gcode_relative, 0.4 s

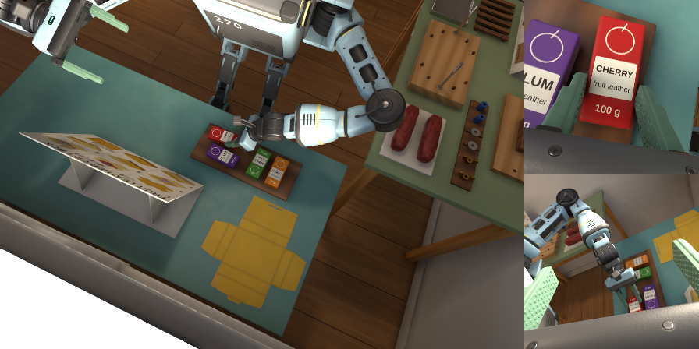R 532 -141 491, -6 94 -33, 95 -5 -30, 110. L 397 77 40, 1 -64 -77, -100 0 -1, 47. Base. Camera 904 273 1069, -38 -5 -93, -34 94 9

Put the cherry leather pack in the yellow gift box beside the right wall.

T2 G91 G1 X3.2 Y1.2 Z10.5 A0.0 B0.0 C0.0 S39.0
